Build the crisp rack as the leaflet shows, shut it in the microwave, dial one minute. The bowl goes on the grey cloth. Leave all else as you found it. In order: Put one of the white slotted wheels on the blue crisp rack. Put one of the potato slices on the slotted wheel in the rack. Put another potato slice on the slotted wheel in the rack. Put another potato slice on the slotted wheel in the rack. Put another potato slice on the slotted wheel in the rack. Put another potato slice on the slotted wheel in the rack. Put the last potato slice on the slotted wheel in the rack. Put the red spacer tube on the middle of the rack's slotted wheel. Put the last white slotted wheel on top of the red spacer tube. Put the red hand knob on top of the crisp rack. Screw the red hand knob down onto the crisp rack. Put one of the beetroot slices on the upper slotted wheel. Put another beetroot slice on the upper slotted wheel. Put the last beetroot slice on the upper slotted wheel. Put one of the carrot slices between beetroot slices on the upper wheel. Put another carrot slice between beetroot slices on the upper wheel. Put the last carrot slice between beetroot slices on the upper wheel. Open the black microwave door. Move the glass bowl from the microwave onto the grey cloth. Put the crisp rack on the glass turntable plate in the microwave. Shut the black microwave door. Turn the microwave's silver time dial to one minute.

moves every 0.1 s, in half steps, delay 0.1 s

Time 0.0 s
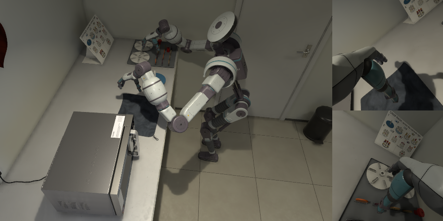C547 R471829745500600500404500529119t521487652i530630654m506630655e558854792 L439820603500600500596500471119t521514652i530370654m506370654e524840533

hold
R500492500 L500492500
R500476500e500480496 L500478500e502476496
R500456500500500502500e503464492 L502458500500500502500e509452493
R502440500e503452486 L502440498e509438493
R504436498502500502500e500452482 L504434498502500502500e504438496
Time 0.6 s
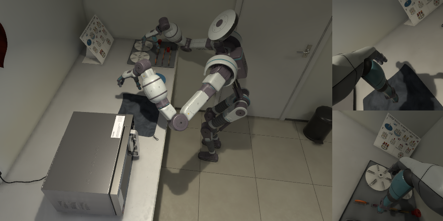C547 R471820746499600500404499529119t521487652i530630654m506630655e557848791 L439812603499600500596501471119t521514652i530370654m506370654e525831532

R502442498e503452484 L502442500e506442499
R500450500e509454487 L500452500e510446499
R500456500e513456487 L500456500e512448499
R500456500e515454485 L500456500e512448501
R500460500e519456484 L500460500e514450501
